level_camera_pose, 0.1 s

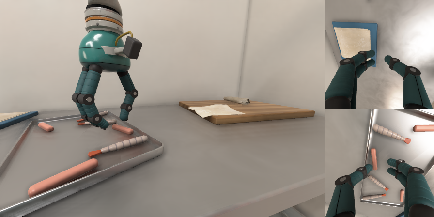R -99 68 245, 0 100 0, -58 0 -81, 35, tips 0 -26 145, 12 25 146, -12 25 147. L -423 22 203, -6 98 20, 29 21 -93, 21, tips 0 20 145, 12 -19 147, -12 -18 147. Base. Head -18 12. Camera 957, 0 21 98, 100 0 0
R475517311500600500442500419035t500500500i500500500m500500500 L394505301494598520529521407021t500500500i500500500m500500500 B500500500 E500500

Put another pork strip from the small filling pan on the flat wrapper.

R475518311500600500442500419035m500501500
